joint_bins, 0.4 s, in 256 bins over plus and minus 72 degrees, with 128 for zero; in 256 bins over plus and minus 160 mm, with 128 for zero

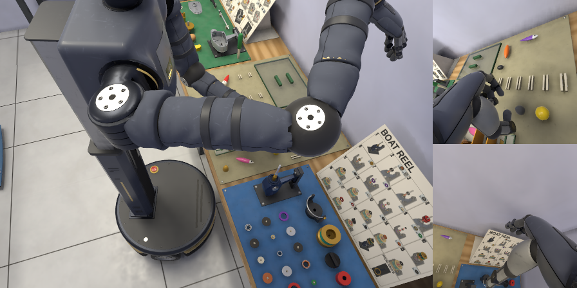R joints 101 16 -73 85 -115 97 -115, 593 -9 1302, 0 0 -100, 100 0 0, 96, tips 15 -12 123, 21 106 124, 4 106 125, -13 107 122, -28 104 102. L joints 14 -1 -44 85 -30 -100 91, 471 69 827, 2 3 -100, -60 -80 -3, 17, tips 17 -24 106, 17 -69 108, 6 -43 74, -10 -40 66, -21 -39 60. Torso joints 817. Base. Camera 229 -564 1764, 2 53 -85, 100 0 3

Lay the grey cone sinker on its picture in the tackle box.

128 128 128 128 128 128 128 255 128 128 128 128 128 128 128 128 128 128 128 128 128 128 128 130 130 122 115 133 137 139 46 128 128 128 128 128 128 128 128 128 128 128 128 128 128 128 128 128 128 128
